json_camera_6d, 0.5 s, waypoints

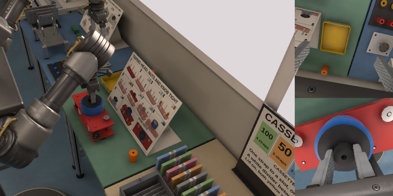R -255 -2 1347, -6 75 66, 45 61 -65, 32. L -237 -316 1416, -6 75 66, -49 -60 63, 110. Camera 1064, 6 -75 -66
{"right": {"position": [-0.255, -0.002, 1.347], "rotation": [0.891, -0.257, 0.374, 0.449, 0.612, -0.651], "gripper": 0.032}, "left": {"position": [-0.237, -0.316, 1.416], "rotation": [-0.868, 0.288, -0.404, -0.493, -0.600, 0.630], "gripper": 0.110}}

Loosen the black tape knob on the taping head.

{"right": {"position": [-0.256, -0.001, 1.346], "rotation": [-0.148, -0.667, 0.730, 0.987, -0.052, 0.153], "gripper": 0.000}, "left": {"position": [-0.237, -0.316, 1.416], "rotation": [-0.868, 0.288, -0.404, -0.492, -0.600, 0.631], "gripper": 0.110}}
